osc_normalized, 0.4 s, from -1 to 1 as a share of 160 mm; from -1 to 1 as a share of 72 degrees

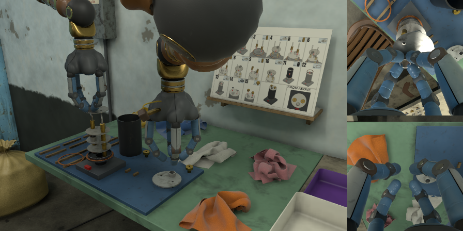R 510 -326 170, 0 0 -100, 71 71 0, 30, tips 0 -25 179, 24 0 179, -1 25 179, -25 0 179. L 500 4 247, 0 0 -100, 100 3 0, 14, tips 0 16 178, 16 0 178, 0 -18 178, -18 0 178. Base. Camera -64 -776 540, 74 58 -33, 61 -79 0

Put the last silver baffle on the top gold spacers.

[0.000, 0.000, 0.000, 0.000, 0.000, 0.000, 0.69, 0.000, 0.000, 0.000, 0.000, 0.000, 0.000, 0.000, 0.000, 0.000, 0.000, 0.000, 0.000, 0.003, -0.002, -0.059, 0.000, 0.000, 0.000, 0.99, 0.000, 0.000, 0.000, 0.000, 0.000, 0.000, 0.000, 0.000, 0.000, 0.000, 0.000, 0.000, 0.000, 0.000, 0.000]
